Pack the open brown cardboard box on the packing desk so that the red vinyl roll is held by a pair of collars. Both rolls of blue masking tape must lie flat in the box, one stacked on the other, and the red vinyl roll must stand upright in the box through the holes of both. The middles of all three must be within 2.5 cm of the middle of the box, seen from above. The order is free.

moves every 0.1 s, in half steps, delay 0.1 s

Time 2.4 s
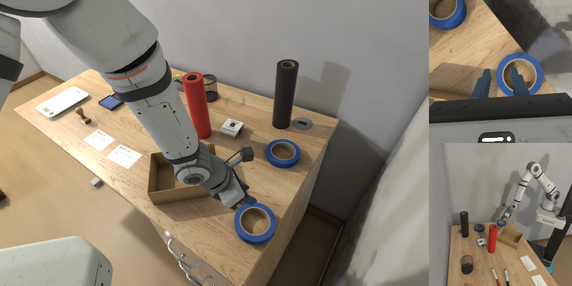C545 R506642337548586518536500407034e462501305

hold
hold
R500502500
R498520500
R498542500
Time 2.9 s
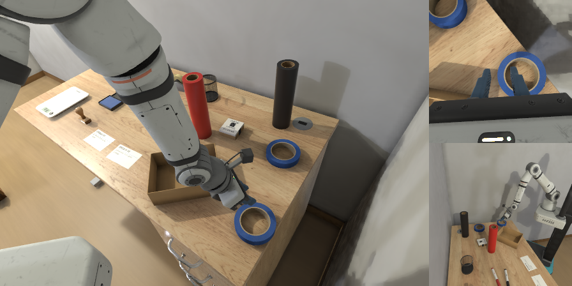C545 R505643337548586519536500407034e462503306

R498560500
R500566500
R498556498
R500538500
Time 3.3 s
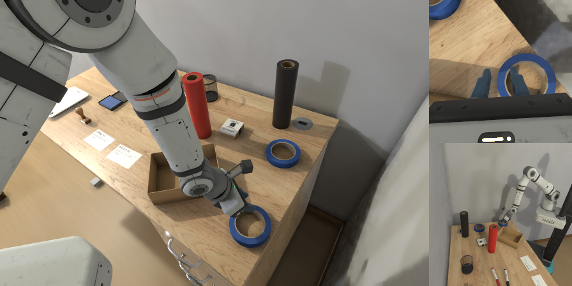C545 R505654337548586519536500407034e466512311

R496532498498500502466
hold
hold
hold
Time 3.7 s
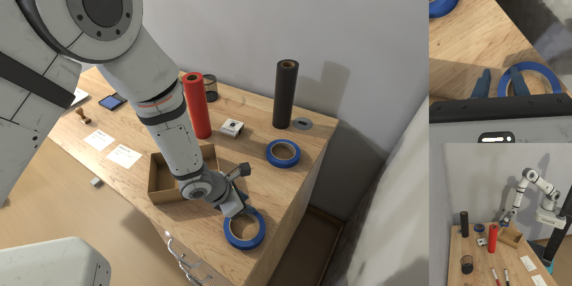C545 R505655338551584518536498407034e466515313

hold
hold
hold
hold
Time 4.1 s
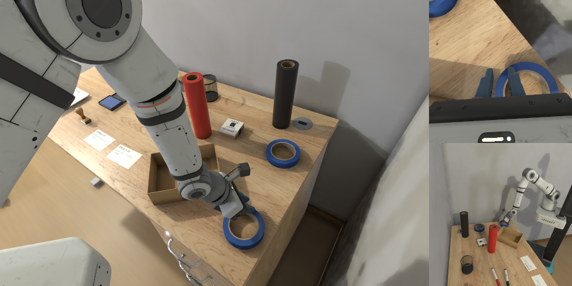C545 R505655337551584517536497407020e466515313

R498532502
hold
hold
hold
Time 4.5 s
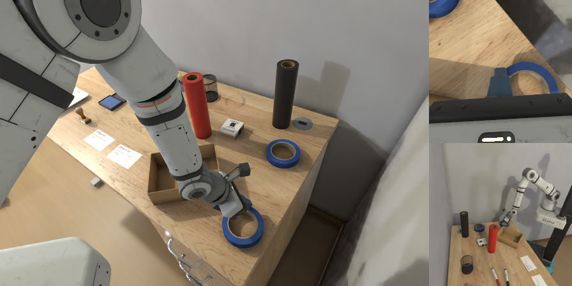C545 R505655338550584519536499407000e466514313

R500512496
R496492496498500506534
R479468494
R463446491
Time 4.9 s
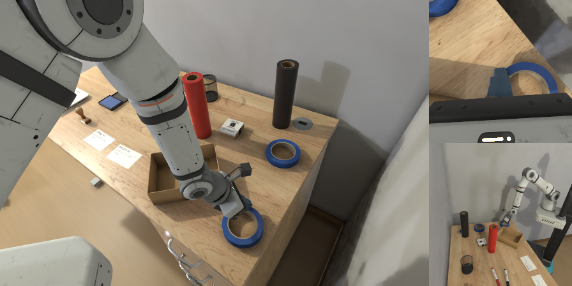C545 R505655337549585519536500407000e466513312

R455454490
R461478491498500502500
R475496494
hold
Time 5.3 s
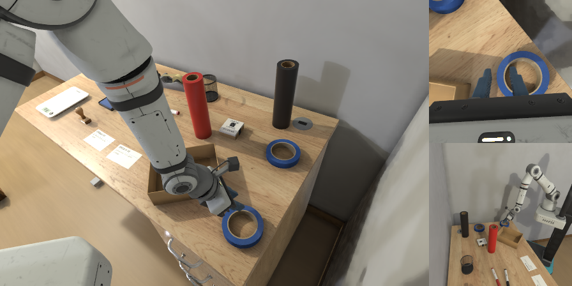C545 R497647335548586518536500407034e460505310

hold
hold
R502516500
R502534500
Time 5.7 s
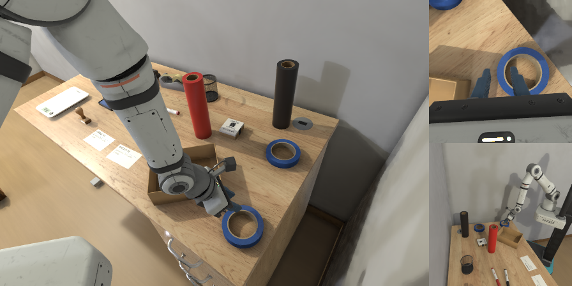C545 R496647335547586518536500407034e459505310

R502548502
R502548502
R500542500
R500530498
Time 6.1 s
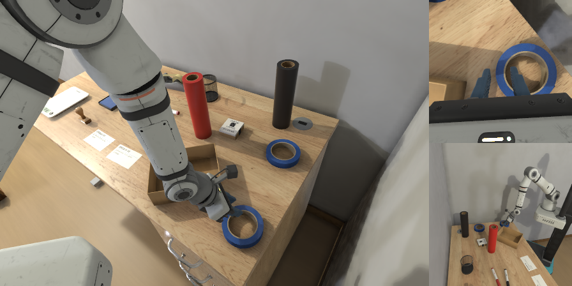C545 R496655335547586518536500407034e462512314

R500516500
hold
hold
R500500500500500500466
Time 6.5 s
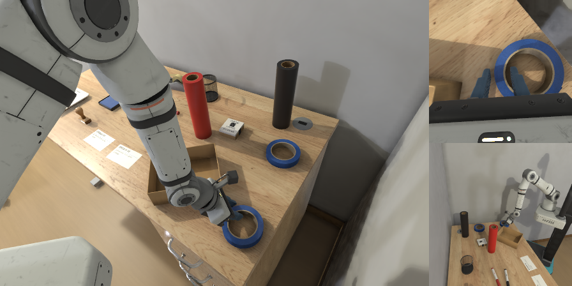C545 R496659335547586518536500407034e463516315

hold
hold
hold
hold
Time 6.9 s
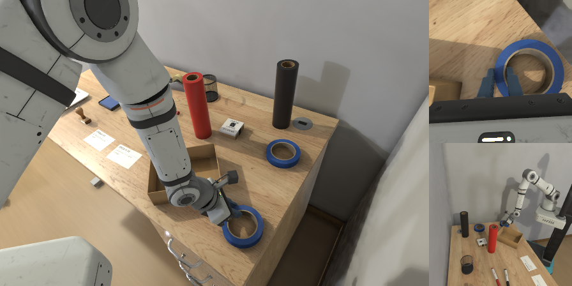C545 R496659335547586518536500407020e463516315

hold
R500486498
R500466498
R498440500
R496426504
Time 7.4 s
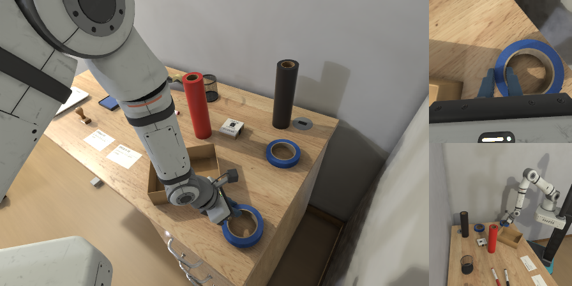C545 R496656335547586518536500407019e462513314

R489422511
R481428518
R480446522
R483466519
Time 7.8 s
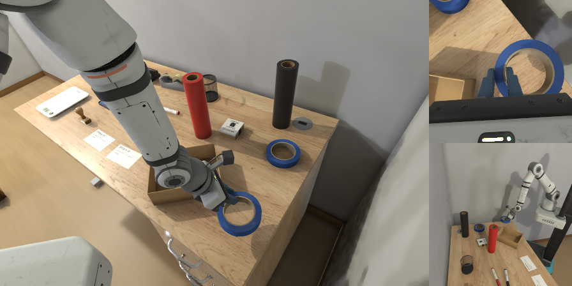C545 R494641337547586518536500407019e455500308

R491486513
R496494504
hold
hold
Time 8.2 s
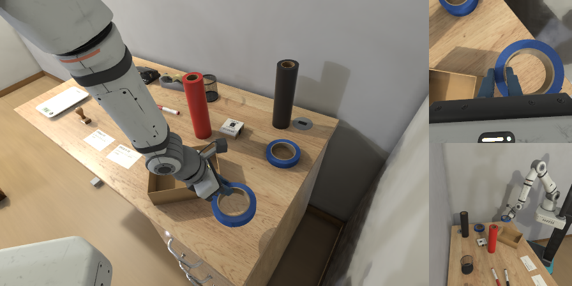C545 R492637340547586518536500407019e452497307

R483500515500496500500
R463500533500492500500
R438498555500486500500
R425496568500480500500
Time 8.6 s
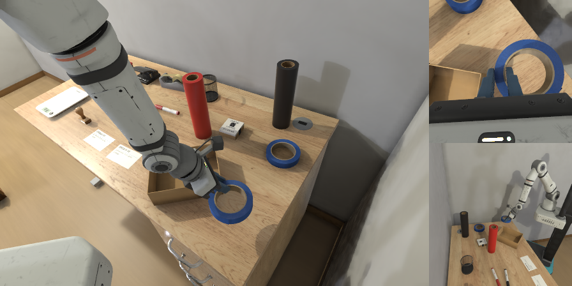C545 R489637343547586520539500408019e449497308

R416496575500474500500
R414496577500474500500
R414496577500474500500
R416498577500474500500
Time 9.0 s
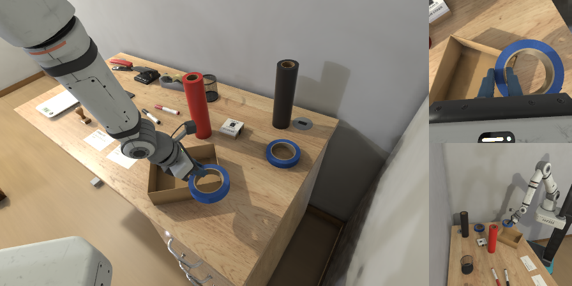C545 R472636357543586527553500415019e438497314

R420504573500474500500
R427512564500478500500
R444528549500486500500
R463544533
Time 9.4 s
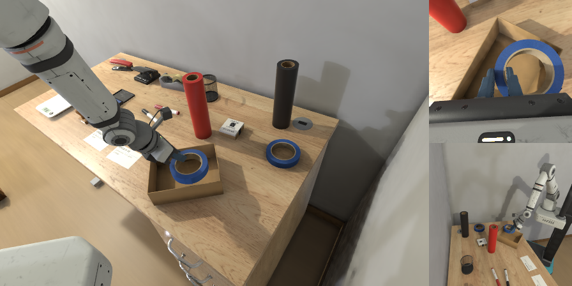C545 R456637372538586534567499426019e428500319

R481558518
R493564507
R500562500
R500556500
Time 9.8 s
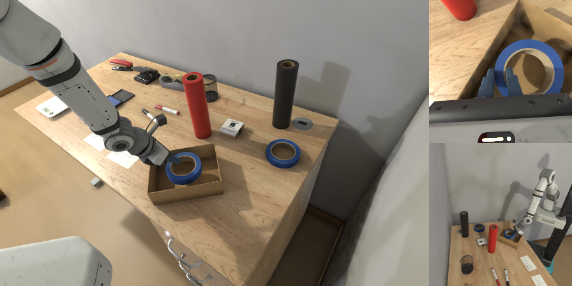C545 R450648377537586534568499427019e425510326

R500544498
R500528500
R500512500
hold
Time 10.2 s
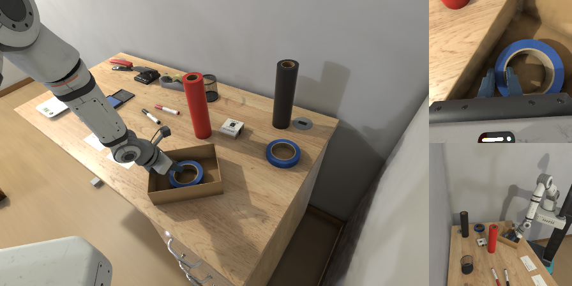C545 R450658377537586534568499427019e426518331

R500500498
hold
hold
R500502500
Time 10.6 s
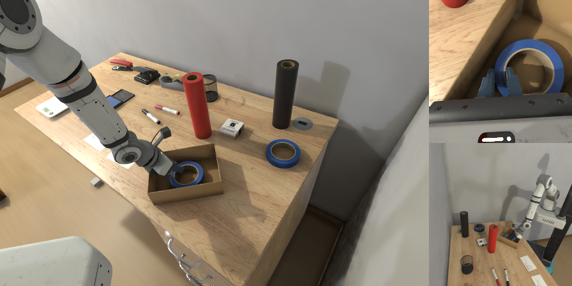C545 R450658377537586535569500427019e426518331

R500504500500500500515
R500506500500500500508
hold
hold
hold
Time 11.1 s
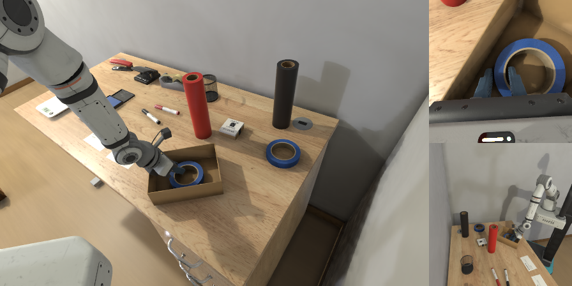C545 R450659377537586535569500427027e426519331

hold
R502478500
R506454502
R520426504
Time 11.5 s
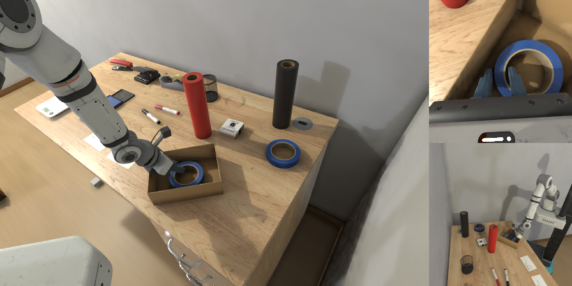C545 R451656377537586535568500427027e426518331

R539416509500502500507
R563422515502506498500
R584438519502512498500
R598460522502514496500
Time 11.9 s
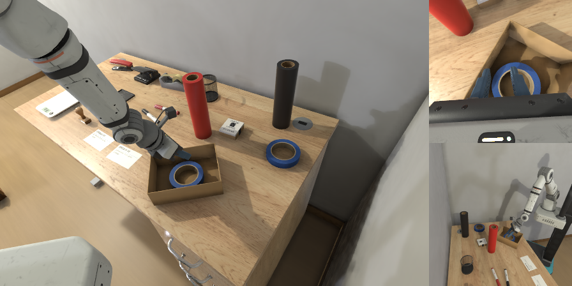C545 R460641379539585534567500425034e429506323

R604476526504514496500
R606488526504514496500
R608492525504516496500
R608498523502516494500
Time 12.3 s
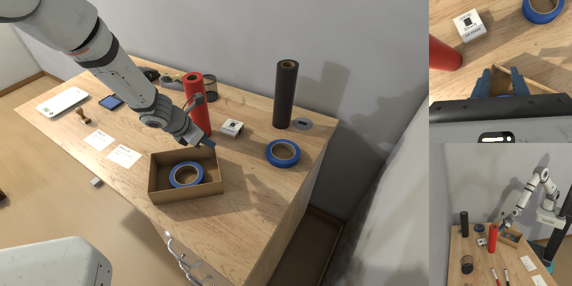C545 R481636384544584532559500419034e439506320

R606500526502516494500
R606506526504516494500
R606510526504514496500
R606514524504514496500
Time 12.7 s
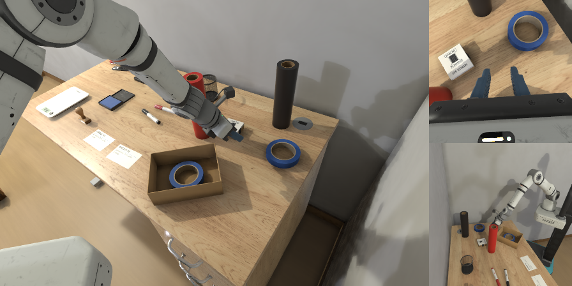C545 R504637390551582528549499413034e449514322

R604518524504514494500
R600522524504514494500
R594526525502512496500
R574528518502508498500
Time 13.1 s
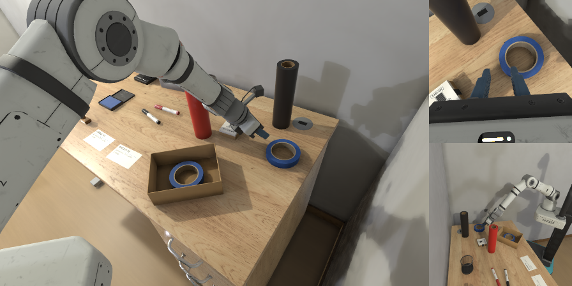C545 R525641395556580524540500408034e459526323

R545528512502504498500
R521516506
hold
hold
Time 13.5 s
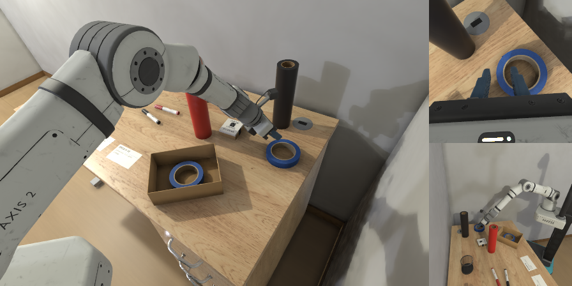C545 R534646397557579523537500407034e465537324

hold
hold
R506518504
R512538505
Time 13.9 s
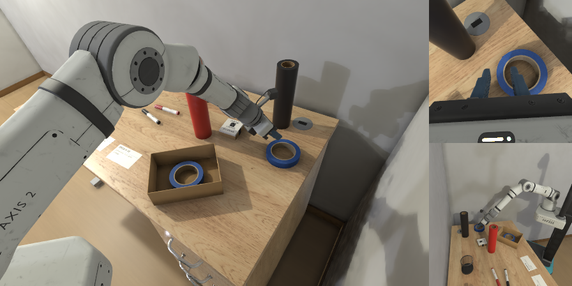C545 R533646397557579523537500407034e465537324

R514556505
R510556505
R504548504
R502534502
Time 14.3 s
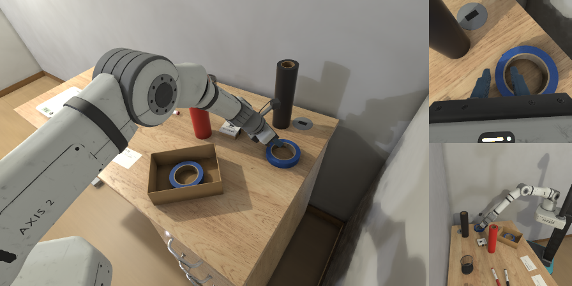C545 R536657398557579523537500407034e466546326

R502518500
R500506500
hold
R500498500500500500466
hold
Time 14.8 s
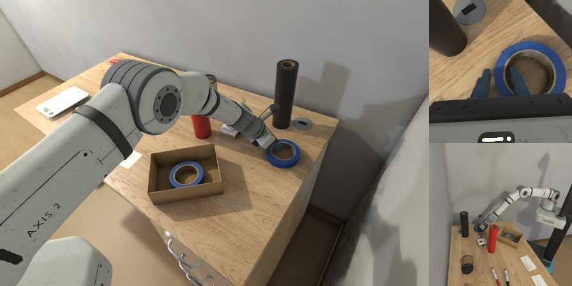C545 R536660399557579523537500407034e467551326

hold
hold
hold
hold
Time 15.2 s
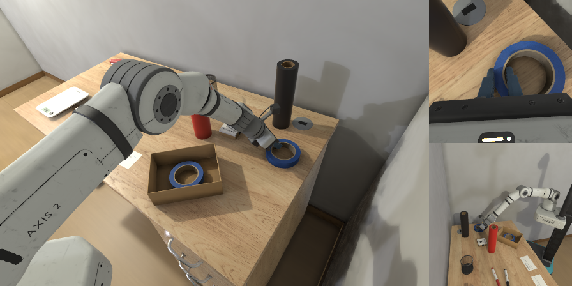C545 R536660399557579523537500407019e467551326

hold
hold
R500474500
R498446500
R490414499
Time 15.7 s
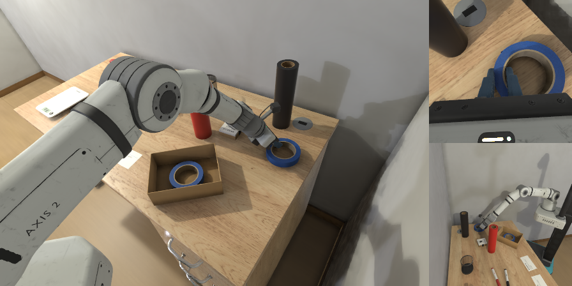C545 R536657399557579523538500407018e467550326

R479404494
R471416494
R467444493
R477476494
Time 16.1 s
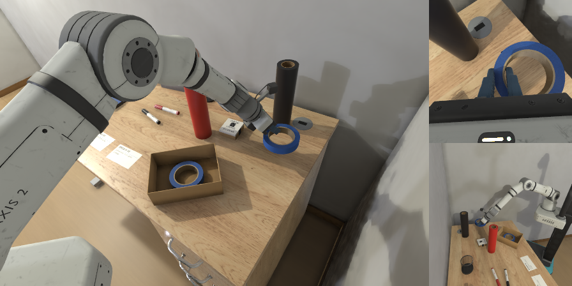C545 R532640398557579523538500407018e464533324

hold
R500500498
hold
R496498498
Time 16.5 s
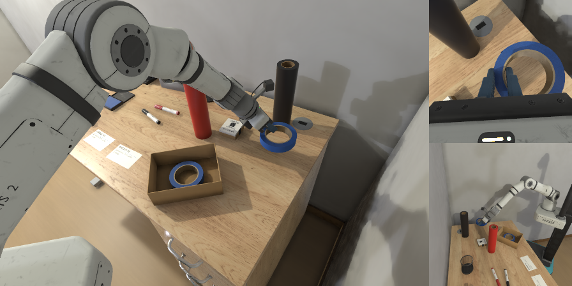C545 R530638397557579523537500407018e462530323

R477498494
R451498488500496500500
R420496482500490500500
R400496476500484500500
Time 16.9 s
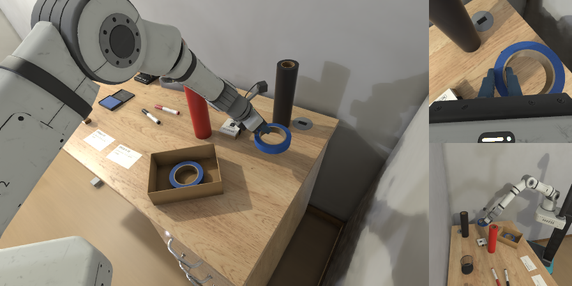C545 R523638395557579524539500408018e460527323

R389498471498482500500
R385498471498482500500
R385498471500482500500
R387498471500480500500
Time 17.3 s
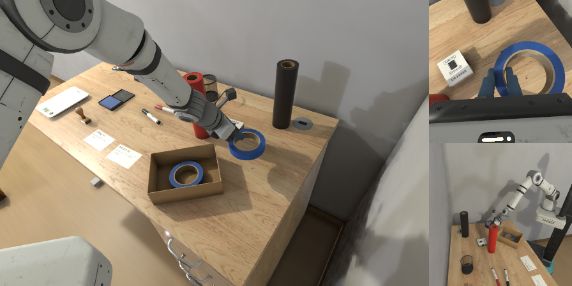C545 R501637390553579531550500414018e450516322

R387500471500480500500
R387498473500480500500
R385498473500480500500
R387498473498480500500
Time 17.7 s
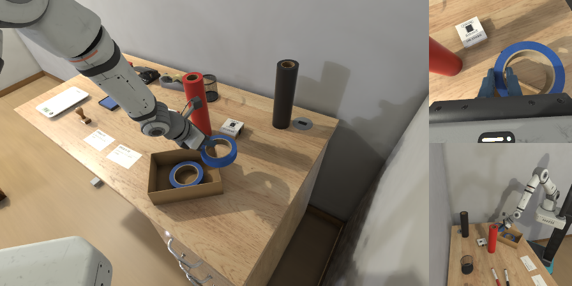C545 R478637383548578539562500422018e439508322

R391504473498482500500
R400512474500486500500
R422528480500490500500
R447546486
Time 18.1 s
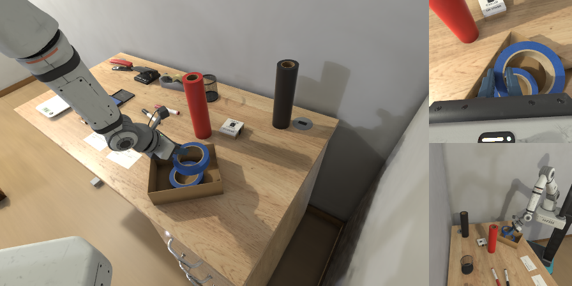C545 R456638378544579544571500430018e428504322

R471558494
R488558497
R496546498
R500530498
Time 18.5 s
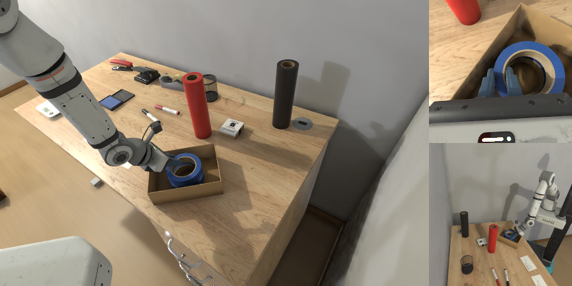C545 R451650376543579544572499430018e423512328

R500514500
hold
hold
hold
R500500500502500500514
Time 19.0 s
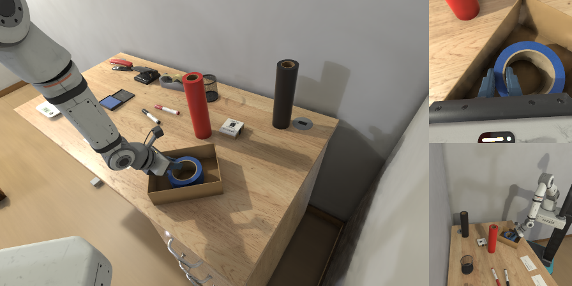C545 R451653376543579544572499430018e424515330

R500500500502500500509
hold
hold
R500488500
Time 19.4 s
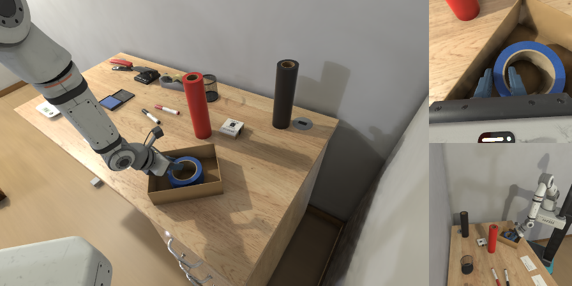C545 R451653376543579544572500430027e424516330

R502466500
R502436498
R502410494
R504392494498502500540
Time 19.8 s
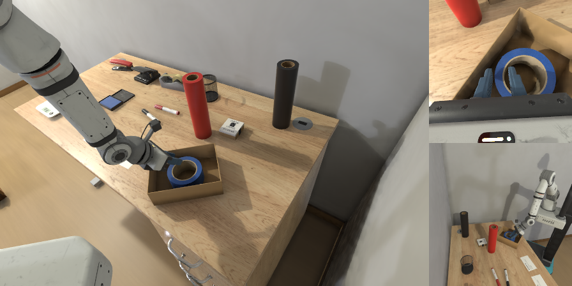C545 R451644376543578545572500430027e423510326

R506388494498504502540
R505388492498504502540
R507390489500504500540
R507390489500502500537
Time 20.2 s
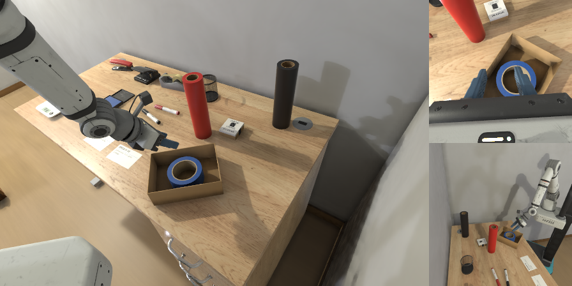C545 R452621375543579543570500429052e422492312

R507392489498504500500
R507404491
R506426494
R504456496
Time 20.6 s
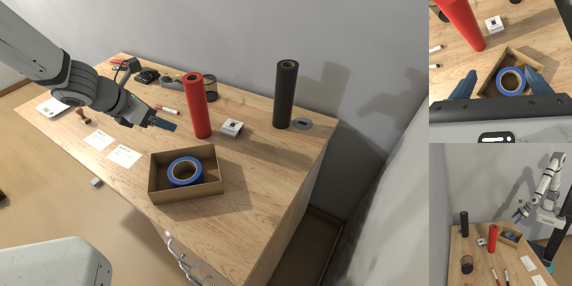C545 R453600373544579542569500428085e421479295

R502482498
hold
hold
R508498519
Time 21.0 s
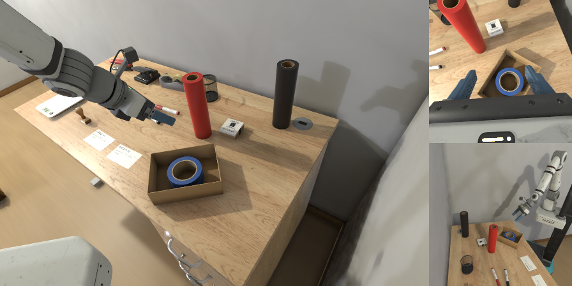C545 R453596372544579542569500428085e420476291

R513496541
R522496569
R527494586500498500500
R532492596
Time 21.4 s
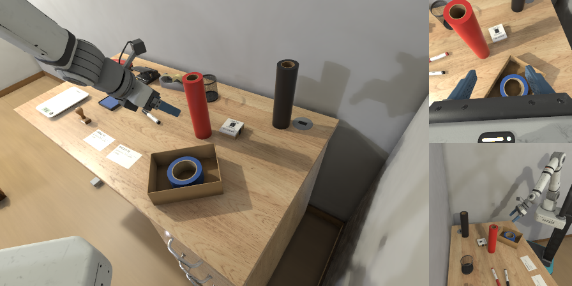C545 R457596382544580542569500428085e422479295

R532494598500496500500
R532494598
R530494598502496500500
R530494598
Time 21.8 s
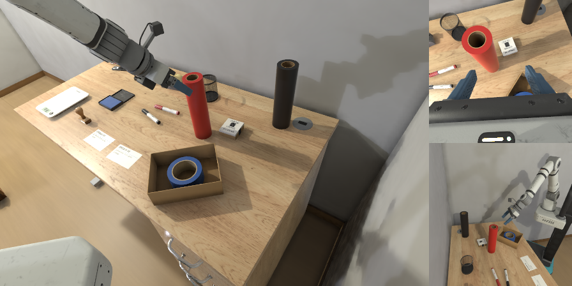C545 R463594402543580542570499429085e425487306

R527494592
R522496574
R516496551500498500500
R510498525
